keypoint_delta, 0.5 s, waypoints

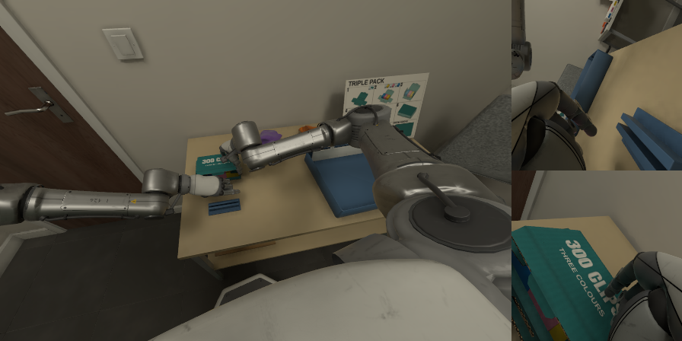R -100 536 463, 4 100 -3, -63 5 77, 64, tips 10 0 133, 12 114 132, 7 47 81, -11 43 71. L -111 553 345, 38 82 42, -93 35 15, 50, tips 11 -6 134, 16 -96 136, 7 -47 80, -11 -44 71. Base. Camera 591, 0 78 63, 100 0 0

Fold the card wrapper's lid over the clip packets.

R498519498497497504516503476t500500500i513466504m500500500r500501500 L499501501497501500505498499t500500500i500500500m500500501r500500501 B500500500
